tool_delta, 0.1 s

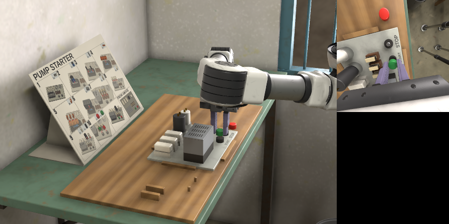R 134 732 1491, 0 100 0, 93 0 -36, 23. Camera 791, -1 41 91, 100 3 0

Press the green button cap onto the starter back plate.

R501500508500500500491
